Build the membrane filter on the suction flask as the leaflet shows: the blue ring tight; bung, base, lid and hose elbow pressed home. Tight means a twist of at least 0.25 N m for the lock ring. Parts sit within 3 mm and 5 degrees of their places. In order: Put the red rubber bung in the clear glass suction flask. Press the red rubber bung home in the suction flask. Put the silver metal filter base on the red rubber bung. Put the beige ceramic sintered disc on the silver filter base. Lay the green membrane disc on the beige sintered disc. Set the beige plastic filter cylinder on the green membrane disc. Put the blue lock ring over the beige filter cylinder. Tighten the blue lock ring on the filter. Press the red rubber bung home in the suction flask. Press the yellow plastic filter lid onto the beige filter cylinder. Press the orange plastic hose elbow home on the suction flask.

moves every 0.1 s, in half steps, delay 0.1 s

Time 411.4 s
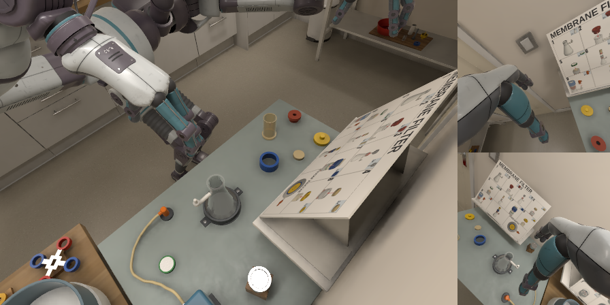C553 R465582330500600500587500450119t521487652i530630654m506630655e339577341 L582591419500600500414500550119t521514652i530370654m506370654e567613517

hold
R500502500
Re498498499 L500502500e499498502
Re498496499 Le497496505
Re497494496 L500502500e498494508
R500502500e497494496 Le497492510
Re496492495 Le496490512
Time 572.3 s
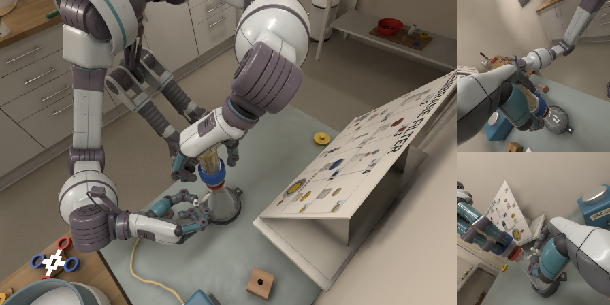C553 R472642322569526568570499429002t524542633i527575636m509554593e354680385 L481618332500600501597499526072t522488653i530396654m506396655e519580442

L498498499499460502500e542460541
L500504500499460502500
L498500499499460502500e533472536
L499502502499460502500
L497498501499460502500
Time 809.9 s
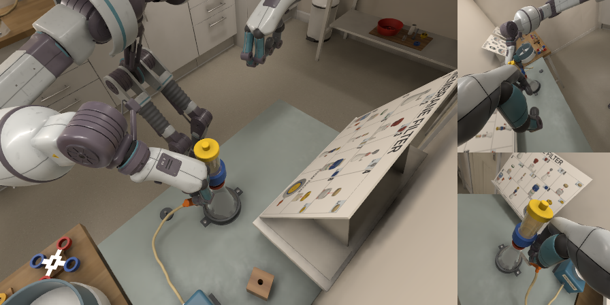C553 R472629321502600507596500474000t521552653i530565655m506563653e335599339 L515598398500600501565500576021t524470633i525413635m509446593e560554524

R500496500t501505498i499496498
R500494500t501506498
R500490500t501507498i500494498m500499500
R500488500t502509498i500493498m500498500
R500484500t502510497i500492497m500498499
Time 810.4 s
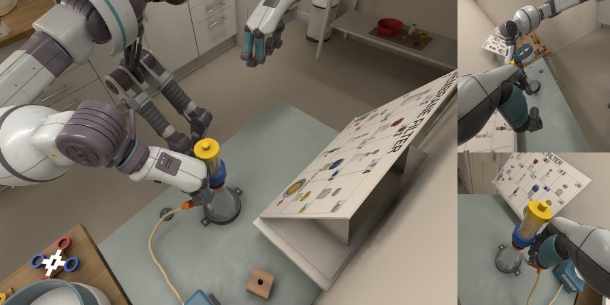C553 R471628321502600507596500474000t521552653i530565655m506564654e335599339 L515598398500600501565500576021t524470633i525413635m509446593e560554524

R500484500t501507498i499494498m500499500
R499482502t501506498i499495498
R497482501501502498500t501507498i499494498m500499500
R495482497508508493500
R492482493516516488500t502506498i500494498
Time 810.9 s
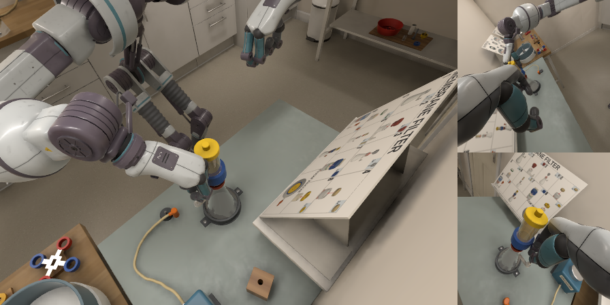C553 R471624321502600507596500473000t520552653i530565655m506563654e335598339 L515598398500600501565500576021t524470633i525413635m509446593e560554524

R490484490519520485500i500495498
R487488491518520484500
R484492491518520484500i500495498
R482496490520522484500t501508497i500493497
R482498490520522484500
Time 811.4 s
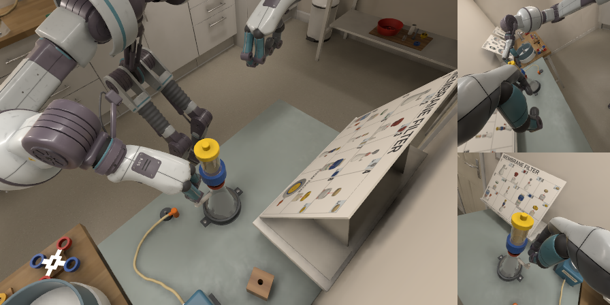C553 R469620320517597520591493458000t521552653i530565655m506563654e334613343 L515598398500600500565500576021t524470633i525413635m509446593e560554524

R482502488520520484500t502510497i499492497m501498499
R482502488518520484500t502512496i499491497
R480502487518520484500
R481502490518520484500t502509497i499492497m500498499
R481504490519522485500
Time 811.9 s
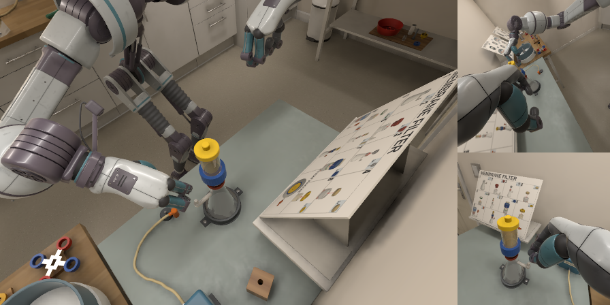C553 R465619318535589531580489441000t521553653i530565655m506563654e332630351 L515598398500600500565500576021t524470633i525413635m509446593e560554524

R483506489520522484500i499493497
R485506490518520483500
R484510491518520483500i500492497
R483512493518520484500t502510497
R485518494519520485500
